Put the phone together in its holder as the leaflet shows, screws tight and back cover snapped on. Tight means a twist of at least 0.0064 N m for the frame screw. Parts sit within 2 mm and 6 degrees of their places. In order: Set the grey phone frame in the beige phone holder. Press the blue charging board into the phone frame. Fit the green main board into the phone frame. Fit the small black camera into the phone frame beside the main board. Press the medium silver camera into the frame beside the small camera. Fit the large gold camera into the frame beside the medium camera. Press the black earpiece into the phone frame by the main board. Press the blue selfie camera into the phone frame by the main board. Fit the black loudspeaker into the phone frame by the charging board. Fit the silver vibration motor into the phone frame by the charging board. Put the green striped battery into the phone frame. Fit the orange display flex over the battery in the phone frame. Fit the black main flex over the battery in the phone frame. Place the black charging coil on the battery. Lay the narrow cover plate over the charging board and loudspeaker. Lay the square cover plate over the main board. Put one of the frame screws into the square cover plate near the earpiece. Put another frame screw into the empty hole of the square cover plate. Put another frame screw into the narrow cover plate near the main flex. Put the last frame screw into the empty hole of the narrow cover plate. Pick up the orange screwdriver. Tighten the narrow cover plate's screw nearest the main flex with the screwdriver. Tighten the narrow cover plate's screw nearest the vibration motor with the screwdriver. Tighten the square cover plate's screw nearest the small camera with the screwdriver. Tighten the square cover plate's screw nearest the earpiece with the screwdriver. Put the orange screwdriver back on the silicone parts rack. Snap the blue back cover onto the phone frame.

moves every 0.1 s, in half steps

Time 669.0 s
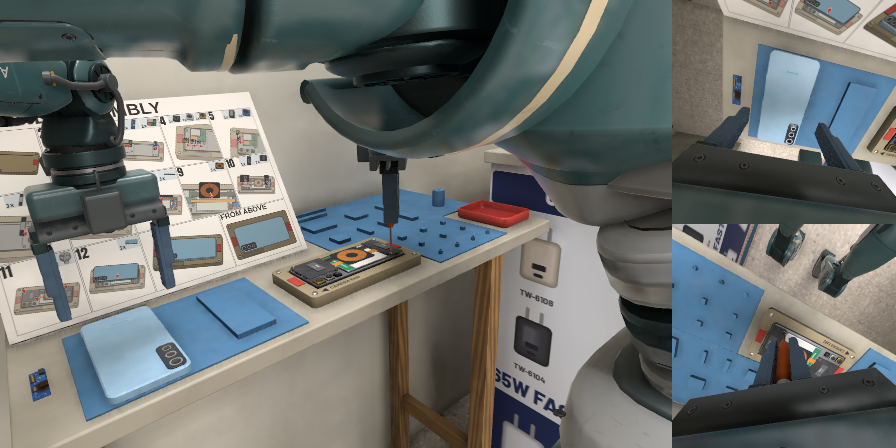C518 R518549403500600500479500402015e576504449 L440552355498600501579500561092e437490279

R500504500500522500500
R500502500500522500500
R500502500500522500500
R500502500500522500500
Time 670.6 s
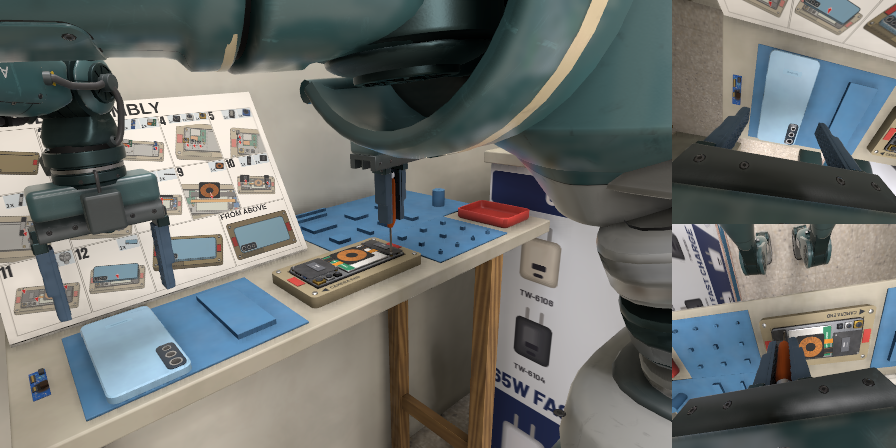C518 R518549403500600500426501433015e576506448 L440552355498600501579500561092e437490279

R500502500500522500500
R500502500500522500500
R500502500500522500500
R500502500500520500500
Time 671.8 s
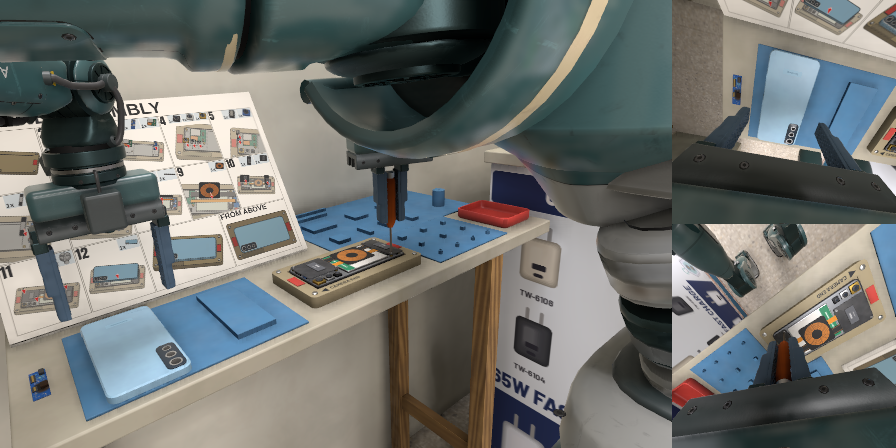C518 R519549402500600500403500475015e576508447 L440552354498600501579500561092e437490279

R502502501500520500500
R502502501500522500500
R500504500501522498500
R500502500501520498500
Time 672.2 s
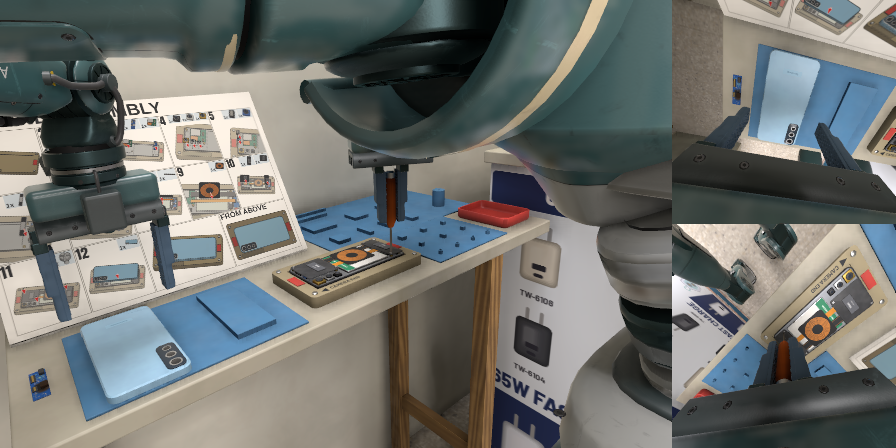C518 R519549402500600500400500491015e576509447 L440552354498600501579500561092e437490279

R500502500501522498500
R500502503498522499500
R500502503498522499500
R502502501500520500500
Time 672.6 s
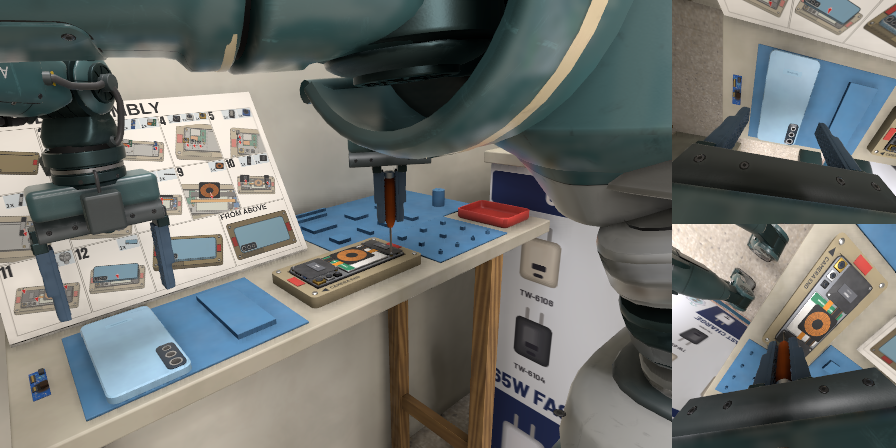C518 R519549402500600499400500507015e576510447 L440552354498600501579500561092e437490279

R500504500503520500500
R500502500501522498500
R502502501500522500500
R502502501500522500500
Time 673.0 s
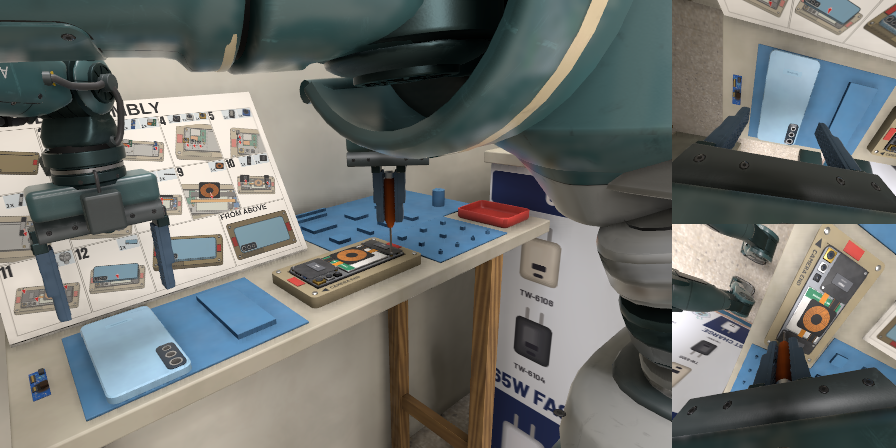C518 R519549402500600500402500520015e576511447 L440552354498600501579500561092e437490279

R500502500501522498500
R499504502500522497500
R502502501500520500500
R502502501500520500500
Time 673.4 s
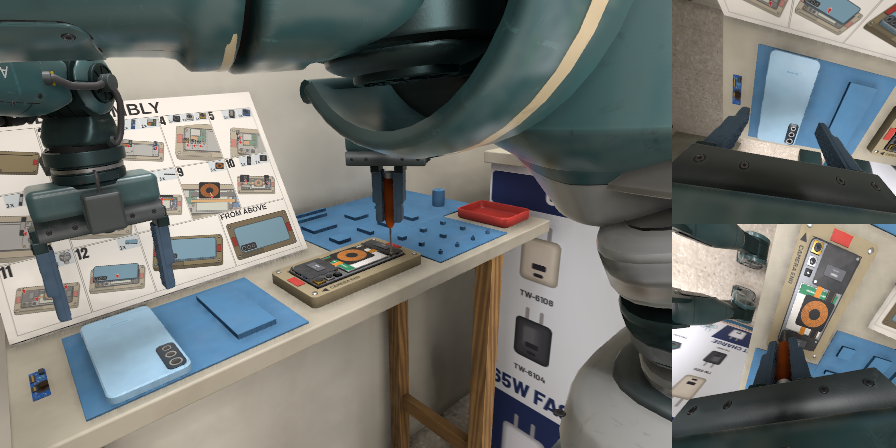C518 R519549402500600499407501536015e576511446 L440552354498600501579500561092e437490279

R502502501500522500500
R500504500501522498500
R500502500501516498500
hold
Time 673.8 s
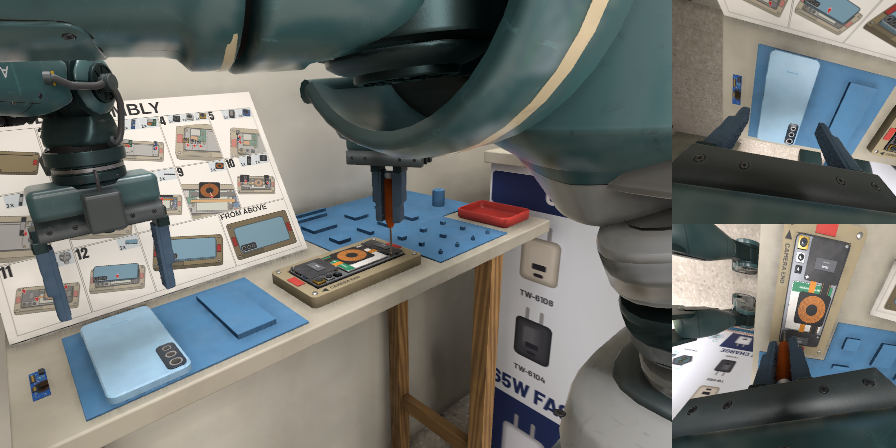C518 R519549402500600500414500550015e576512446 L440552354498600501579500561092e437490279

R502502501498502499500
hold
hold
R500504500
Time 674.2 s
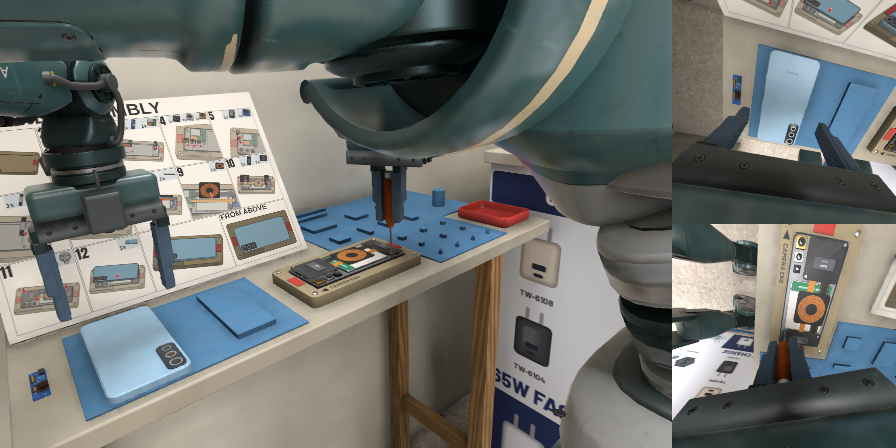C518 R519549402500600499414500551015e576512446 L440552355499600501579500561092e437490279

hold
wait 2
R500500500
Re499486504
R500498500e498476506
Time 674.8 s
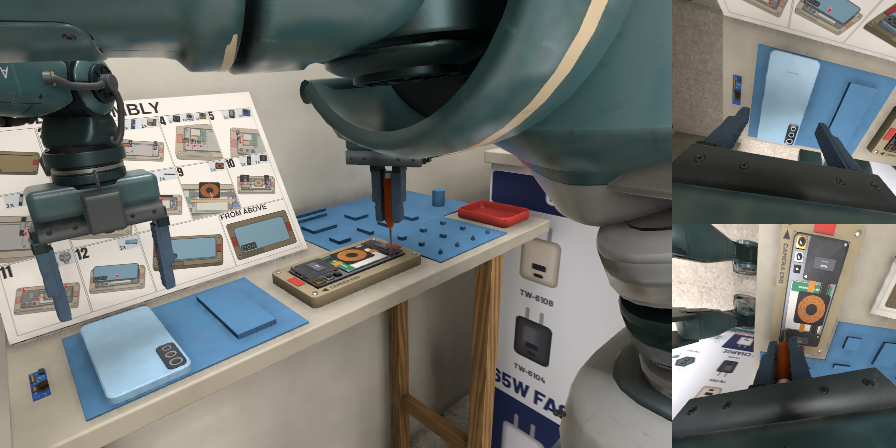C518 R519549402500600499414501551015e576511446 L440552355499600501579500561092e437490279

R500496500500492500500
R500496500500456500500
R497498500500416500500
R497498500500398500500
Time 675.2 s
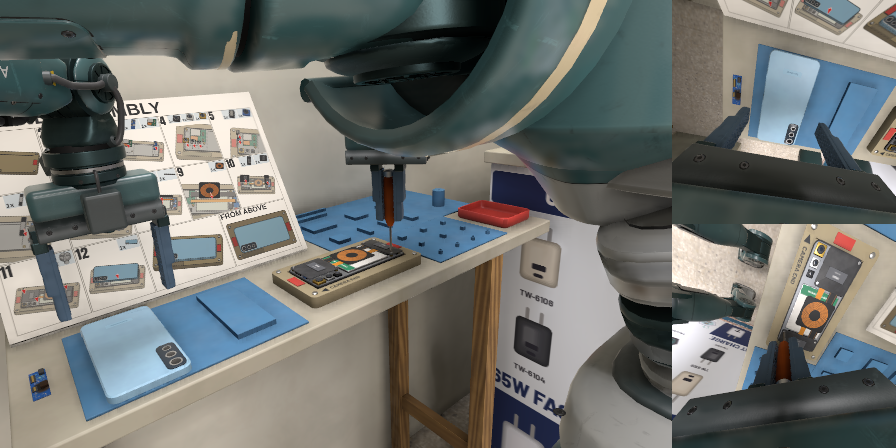C518 R519548402501600499403501523015e575508447 L440552355498600501579501561092e437489279

R498498499500392500500
R500500500500392500500
R502500501499392502500
R502500501499394502500
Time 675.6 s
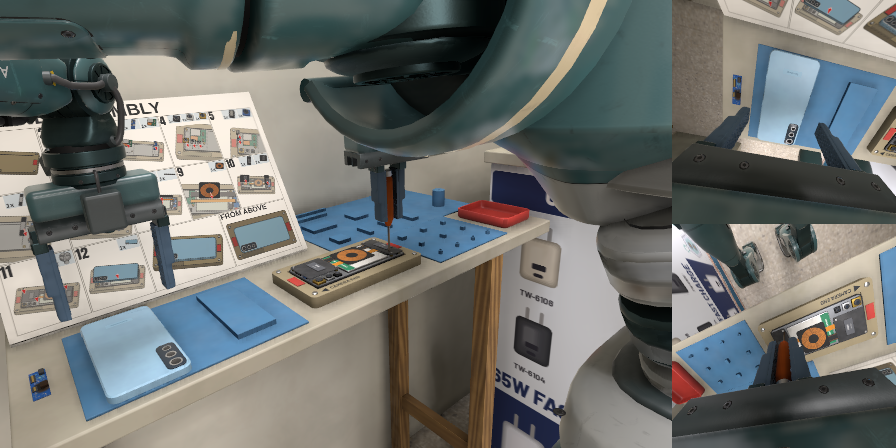C518 R518548403501600500415501447015e575505448 L440552355499600501579500561092e437489279

R500500500502392501500
R500498500502392501500
R500498500500392500500
R500500500500392500500
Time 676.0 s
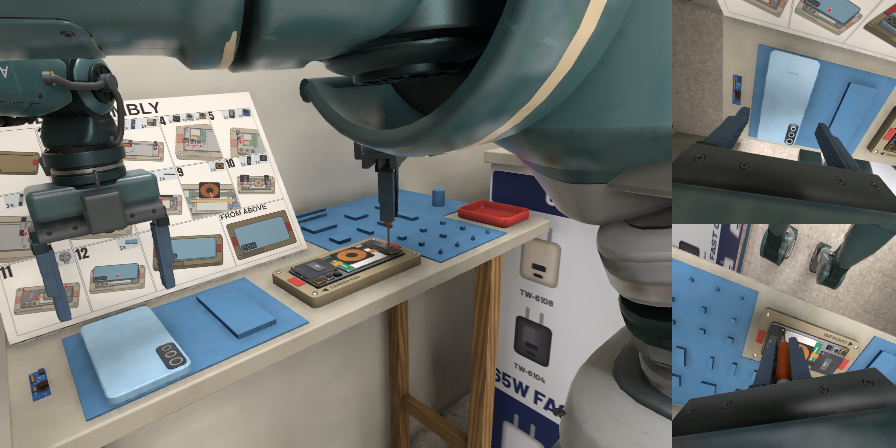C518 R517548402500600500478501402015e575502449 L440552355499600501579500561092e437489279

R500500500500392500500
R500500500500392500500
R500502500500394500500
R500502500500392500500
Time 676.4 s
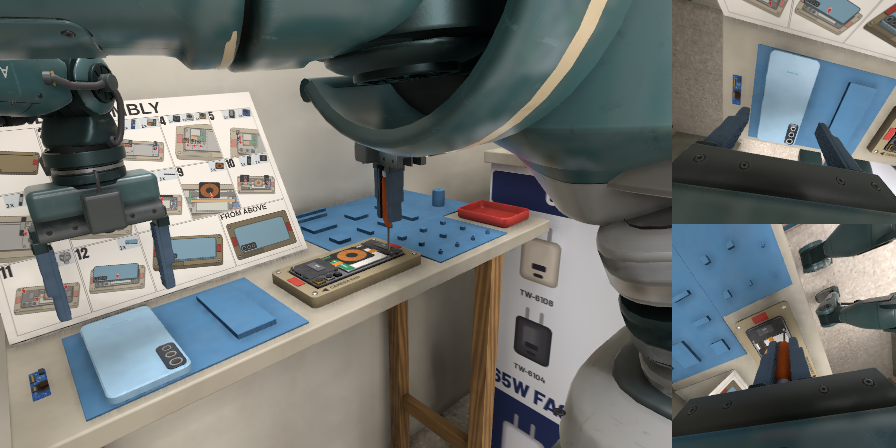C518 R516548401500600501554501416015e575500449 L440552355498600501579500561092e437489279

R500500500500392500500
R500498500500392500500
R500500500500392500500
R500500500500392500500
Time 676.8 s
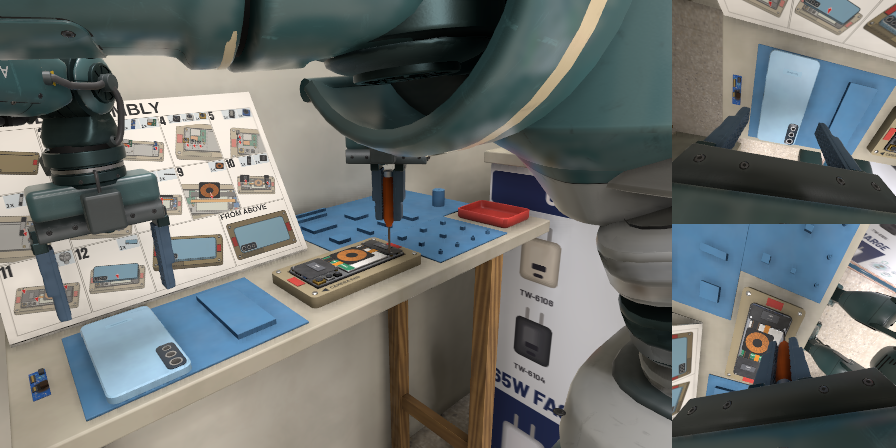C518 R517548400499600500598501479015e576498450 L440552355498600501579500561092e437489279

R500498500500392500500
R500498500500392500500
R500500500500392500500
R500502500501392498500
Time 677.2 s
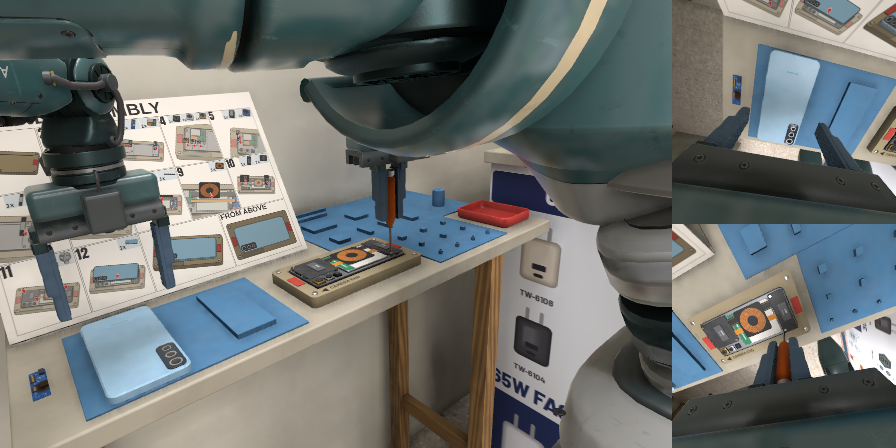C518 R518548400499600500584501554015e576496450 L440552355498600501579500561092e437489279

R500502500501400498500
R499500502500438500500
R498500503500476500500
hold
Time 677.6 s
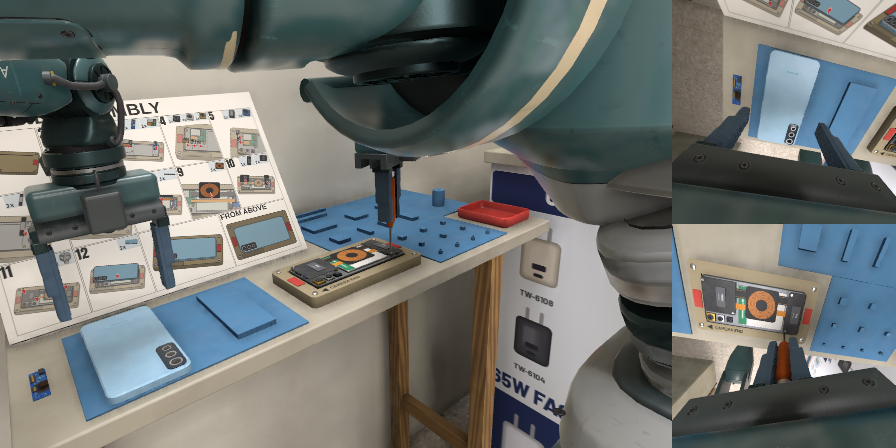C518 R518549400500600500549500587015e575495450 L440552355498600501579501561092e437489279

R500502500
hold
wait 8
R502500501
hold
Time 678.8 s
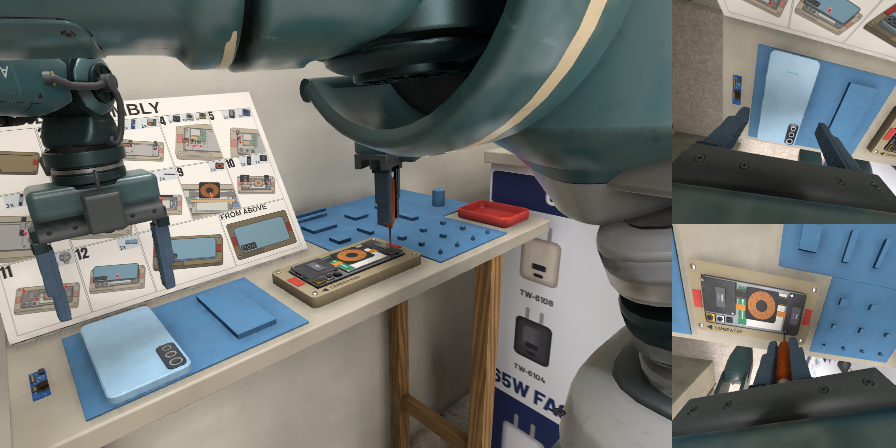C518 R518549400499600500549500587015e575495450 L440552355499600501579500561092e437489279

R502502501
hold
hold
hold
hold
